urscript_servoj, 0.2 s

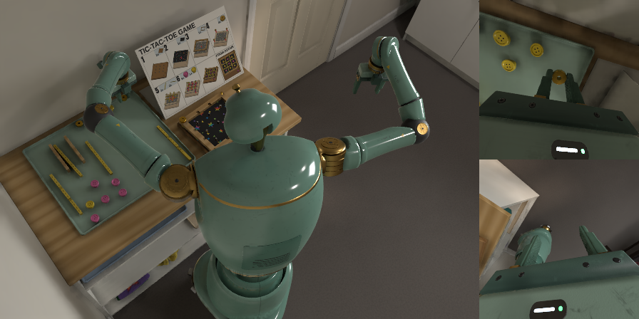R joints 82 88 -39 103 -154 159 -44, 405 -509 203, 0 0 -100, -17 -99 0, 75. L joints 125 44 -123 69 131 -87 76, 647 384 77, 10 5 -99, 50 -86 0, 25. Torso joints 192. Base. Camera -499 257 1386, 50 -17 -85, -23 -97 5
servoj([1.4323, 1.5387, -0.6803, 1.8029, -2.6835, 2.7769, -0.7641]) # right
rq_move(81) # right
servoj([2.1830, 0.7628, -2.1473, 1.2026, 2.2893, -1.5256, 1.3246]) # left
rq_move(196) # left
set_torso([0.192])
set_base([0.000, 0.000, 0.0000])

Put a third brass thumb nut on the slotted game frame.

servoj([1.4116, 1.5379, -0.6805, 1.8015, -2.6488, 2.7315, -0.7263]) # right
servoj([2.2176, 0.8655, -2.1154, 1.4562, 2.2152, -1.5526, 1.4990]) # left
rq_move(208) # left
set_torso([0.196])
set_base([0.000, 0.000, 0.0001])
